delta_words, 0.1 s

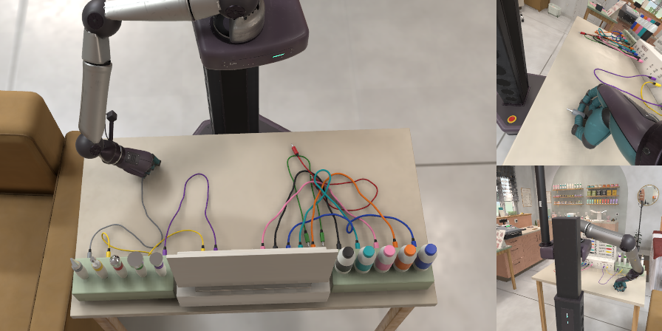R -331 1786 889, 5 97 22, 98 0 -20, 0, tips 18 35 105, 19 55 107, 7 45 63, -10 41 57, -22 41 51. Base. Camera 2581, -1 90 44, 100 1 0

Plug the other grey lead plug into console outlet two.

R up 4t502515491i502485491m500500500r500501499l500500500 B500500500
